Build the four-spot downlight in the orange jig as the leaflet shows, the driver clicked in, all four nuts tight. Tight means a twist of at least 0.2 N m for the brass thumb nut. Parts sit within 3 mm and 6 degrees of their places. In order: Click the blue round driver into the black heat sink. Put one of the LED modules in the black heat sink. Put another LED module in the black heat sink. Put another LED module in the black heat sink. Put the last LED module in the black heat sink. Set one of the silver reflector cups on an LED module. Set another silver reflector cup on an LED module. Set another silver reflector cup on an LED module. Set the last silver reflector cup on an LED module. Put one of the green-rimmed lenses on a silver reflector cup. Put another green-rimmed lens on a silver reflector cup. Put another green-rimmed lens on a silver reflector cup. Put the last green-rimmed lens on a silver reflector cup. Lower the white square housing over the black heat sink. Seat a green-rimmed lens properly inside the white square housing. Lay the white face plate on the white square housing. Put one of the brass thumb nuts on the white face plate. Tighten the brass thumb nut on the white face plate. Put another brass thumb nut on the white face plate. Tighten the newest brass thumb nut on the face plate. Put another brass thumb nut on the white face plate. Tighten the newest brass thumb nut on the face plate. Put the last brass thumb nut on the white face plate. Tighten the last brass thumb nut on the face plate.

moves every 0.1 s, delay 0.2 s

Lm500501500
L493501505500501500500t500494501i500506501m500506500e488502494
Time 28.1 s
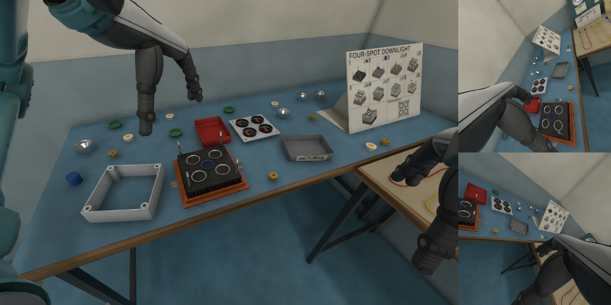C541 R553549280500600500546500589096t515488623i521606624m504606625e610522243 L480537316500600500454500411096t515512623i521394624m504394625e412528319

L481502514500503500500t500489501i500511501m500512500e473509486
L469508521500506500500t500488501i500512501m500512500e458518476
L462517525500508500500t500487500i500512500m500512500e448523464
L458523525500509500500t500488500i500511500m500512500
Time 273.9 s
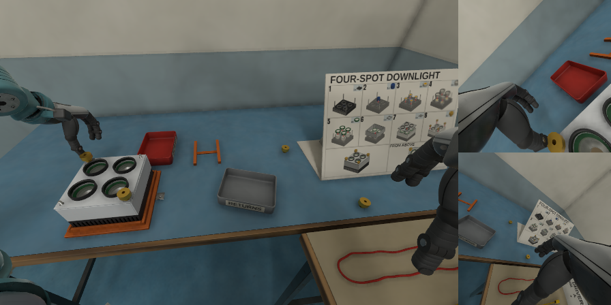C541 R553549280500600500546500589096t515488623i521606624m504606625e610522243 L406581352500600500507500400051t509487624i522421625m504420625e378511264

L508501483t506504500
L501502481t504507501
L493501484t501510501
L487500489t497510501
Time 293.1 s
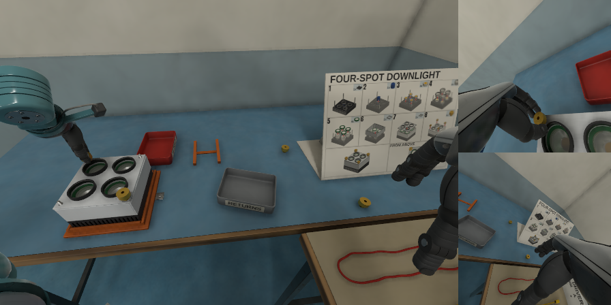C541 R553548279500600500546500589096t515488623i521606624m504606625e610521243 L409581339500600500567500425023t516473624i521435626m504435625e383504268

Lt500497499i500505499m500501499
Lt501488496i500511497m500504497
Lt501484495i499514497m500506497
L500500499500501500500t501485495
L500500500500508500500
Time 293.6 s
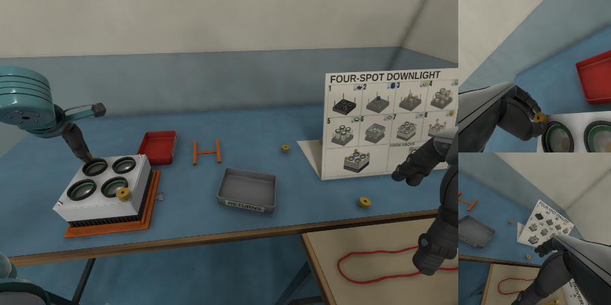C541 R553548279500600500546500589096t515488623i521606624m504606625e610521243 L409581339500600500567500425017t516470624i521436625m504439625e383504268

L500500500500515500500t501484495i500513496
L500500499500519500500t501482494i500514495
L500500499500519500500t500481494i500515495
L501500500500519500500t500479493i499517494m501505498
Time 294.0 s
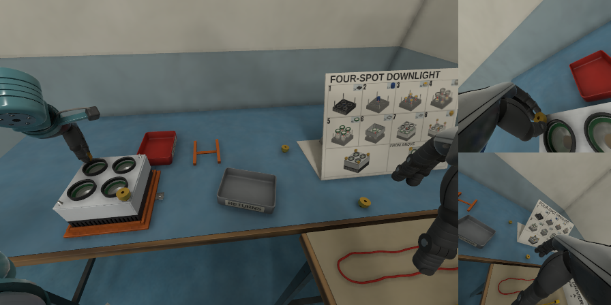C541 R553548279500600500546500589096t515488623i521606624m504606625e610521243 L408581339500600500555500417016t517469624i521436626m504440625e382503265

L501500500500520500500
L501500500499520500500
L501500500499520499500t498479492
L501500500500520499500
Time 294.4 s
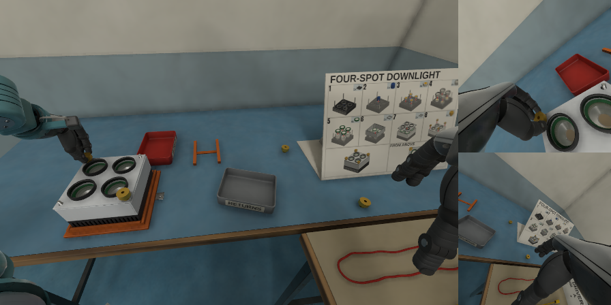C541 R553548279500600500546500589096t515488623i521606624m504606625e610521243 L408581339500600500526500404016t518469624i521435626m504440625e382502258

L501500500500520500500
L502500501500520500500
L502500501500520500500e498503497
L502500501500520499500t496479493i499518494
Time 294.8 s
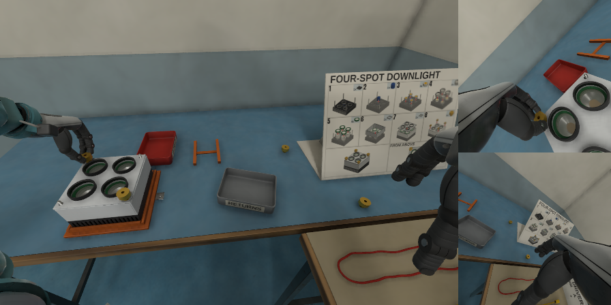C541 R553548279500600500546500589096t515488623i521606624m504606625e610521243 L408581339500600500502500400015t519469624i521435626m504441625e383500255

L501500501500520499500
L501500501500520500500
L502500500500520500500t493479492
L502500500499521500500
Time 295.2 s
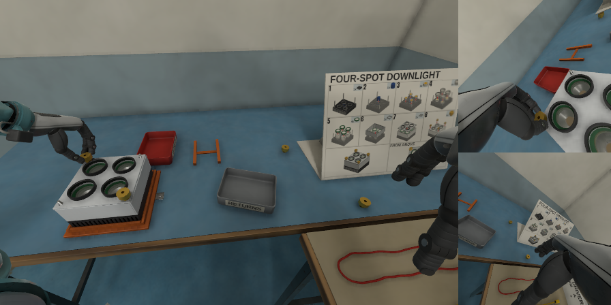C541 R553548279500600500546500589096t515488623i521606624m504606625e610521243 L408581339500600500474500403015t521469624i520436626m504442624e381504254

L502500500499521499500t491480492i500518493
L502500499499521499500
L503500499500521500500
L503500499499521500500t489480492
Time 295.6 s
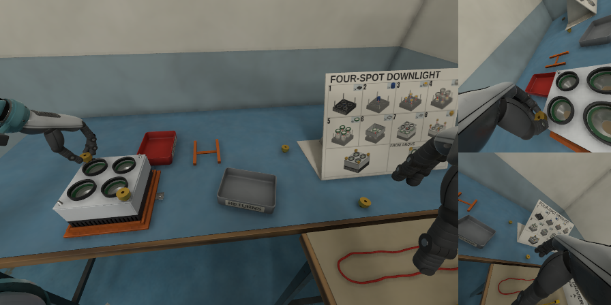C541 R553548279500600500546500589096t515488623i521606624m504606625e610521243 L408581339500600500445500417015t521468624i521436626m504442624e374518253

L503500499499519500500
L503500499499513499500
hold
Lt487479492i499518494m501502499
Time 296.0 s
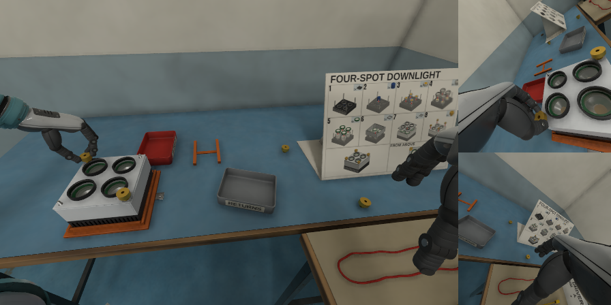C541 R553548279500600500546500589096t515488623i521606624m504606625e610521243 L408582339500600501428500431014t521469624i521436625m504442624e373523256

hold
hold
L500500500500500500500
hold
hold
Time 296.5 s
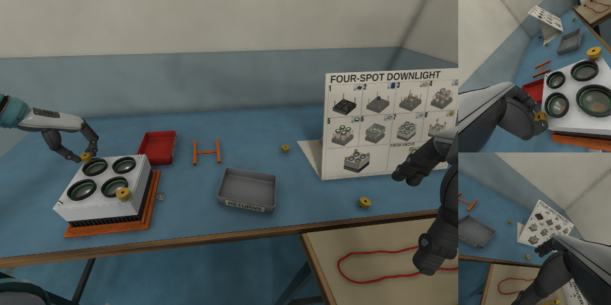C541 R553548279500600500546500589096t515488623i521606624m504606625e610521243 L408582340500600501426501432015t520469624i521436626m504442624e373524256

Lt496482493
Lt512483494i499518494m500505498
Lt514488497i499517494
Lt513491498
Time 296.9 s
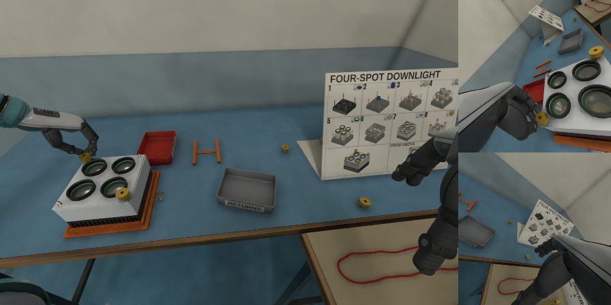C541 R553548279500600500546500589096t515488623i521606624m504606625e610521243 L408581340500600501427501432001t503457619i521438625m505444624e372525256

Lt511492498i498517494m500505498
R505492502e503492492 L501502496t510497500i498513496m500502499
R512480506e506480481 L502501495498501500500t507511504i499500499m500492501e500500500
R521472512e509473470 L502501495t508524506i500489500m500488501
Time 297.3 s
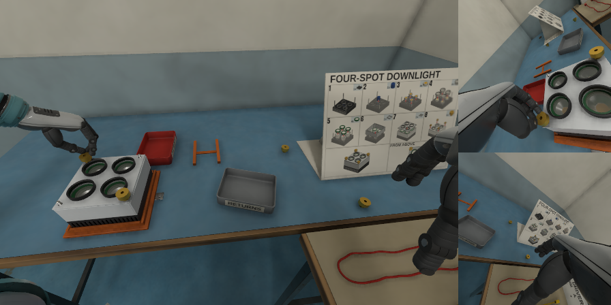C541 R553548279500600500546500589096t515488623i521606624m504606625e610521243 L408581340500600502426501432000t506454619i522439626m504444624e372525256

R530472517e509476467 Lt510528506i500486500m500484501
R536473520e507478467 Lt512530505i500487500m500487501
R538475522e505484473 L500504497t511526503i500494500
R539477524e504492482 L500500500t503508500i500499500m500497500
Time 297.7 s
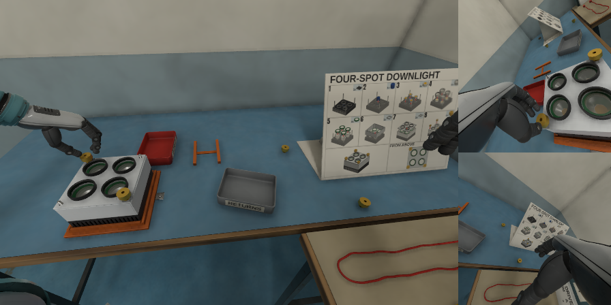C541 R565536287500600499546501589096t515488623i521606624m504606625e614510230 L409581340500600501426500433036t514478624i521426626m504428625e372525257

R540481523 L500497499499500500500t499498500
R537485521 L505488500t498494500
R531490518 L511477502t498497500i500498500m500498500
R523497513 L526473503
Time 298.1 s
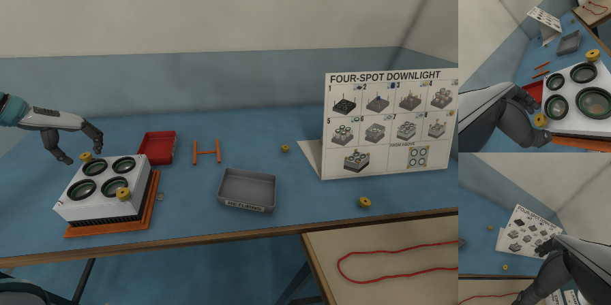C541 R580528295499600499546501589096t515488623i521606624m504606625e615508225 L409580339500600500426500433045t516485624i521425626m504425625e372524256

R515504508 L541477503
R508505504 L550483504
R502503501 L553487504
R499501500500501500500 L555491502
